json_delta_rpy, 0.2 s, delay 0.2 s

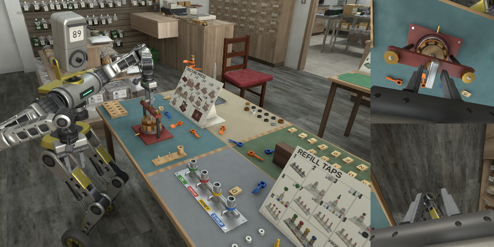R 326 -419 182, 0 0 -100, -62 -79 0, 38. L 374 182 209, 0 0 -100, -77 64 0, 38. Base. Camera 960 -1083 817, -25 84 -48, 96 29 0

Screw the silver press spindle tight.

{"left": {"position": {"x": 0.3, "y": 0.0, "z": -0.3}, "grip": 0.25}}
